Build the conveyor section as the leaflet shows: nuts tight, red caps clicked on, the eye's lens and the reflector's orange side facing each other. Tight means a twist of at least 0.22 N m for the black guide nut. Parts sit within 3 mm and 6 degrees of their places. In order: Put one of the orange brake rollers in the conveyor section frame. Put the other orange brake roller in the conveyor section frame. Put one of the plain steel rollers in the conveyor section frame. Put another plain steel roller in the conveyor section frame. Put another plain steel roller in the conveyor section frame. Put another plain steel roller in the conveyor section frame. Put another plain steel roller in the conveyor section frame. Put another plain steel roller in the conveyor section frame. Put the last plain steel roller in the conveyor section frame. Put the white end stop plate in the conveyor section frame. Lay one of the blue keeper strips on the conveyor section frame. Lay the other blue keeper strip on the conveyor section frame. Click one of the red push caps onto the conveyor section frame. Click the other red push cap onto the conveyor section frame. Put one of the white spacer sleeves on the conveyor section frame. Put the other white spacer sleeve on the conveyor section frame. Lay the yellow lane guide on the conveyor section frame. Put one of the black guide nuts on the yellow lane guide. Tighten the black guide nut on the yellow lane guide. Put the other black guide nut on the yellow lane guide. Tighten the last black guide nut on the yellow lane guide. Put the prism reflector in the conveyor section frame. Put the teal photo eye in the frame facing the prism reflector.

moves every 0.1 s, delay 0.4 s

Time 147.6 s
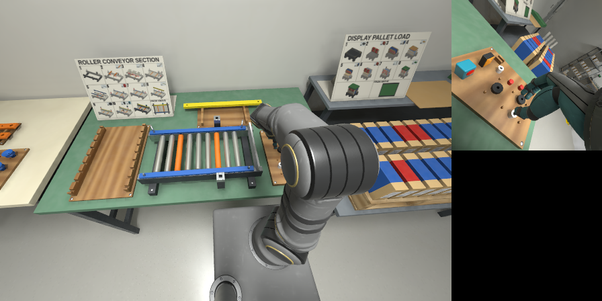C555 R554637350503600500600497508026t512520605i520559605m506559606e530548279

hold
R505506501
hold
hold
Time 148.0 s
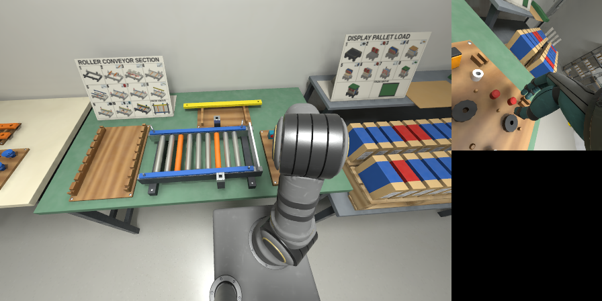C555 R580647348500600499600500508026t512520605i520559605m506559606e527551288

hold
hold
hold
R501506500
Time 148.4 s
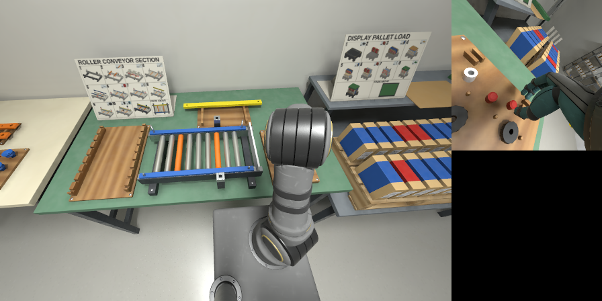C555 R583651348500600500600500508026t512520605i520559605m506559606e526553293

R501512500500501500500
R501518500
R501519501
R501518500
R501515500
R500510500
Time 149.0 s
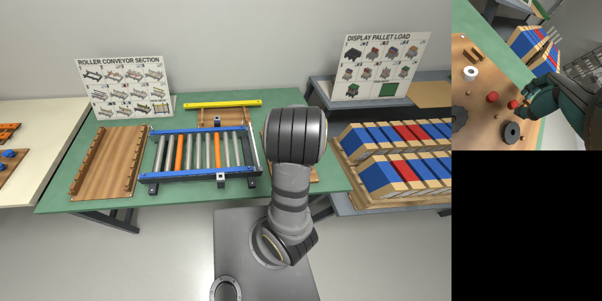C555 R583652348500600500600500507026t512520605i520559605m506559606e525553294

hold
hold
hold
Rt500504500i500497500m500496500
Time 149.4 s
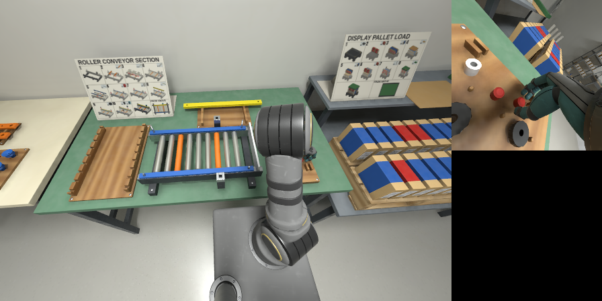C555 R583659348500600500600500507026t512520605i520559605m506559606e523557299

Rt500506500i500495500m500494500
Ri500495500m500494500
Rt500505500i500494500m500494500
Rt500505500i500494500m500494500
Rt500501500i500494500m500498500
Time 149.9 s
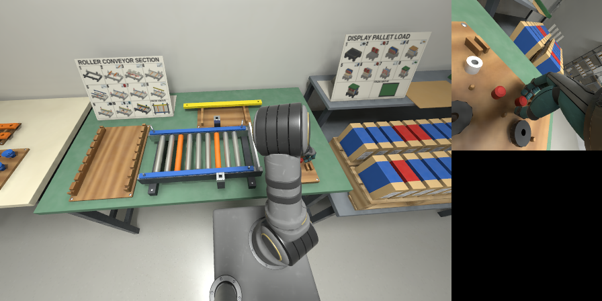C555 R583660348500600500600500507023t512522605i520558606m506557606e523557300

Rt501506498i500498499m499497498
Rt501514496i499495498m499494497
Rt502521492i499493496m499492495
Ri498491497m500491496
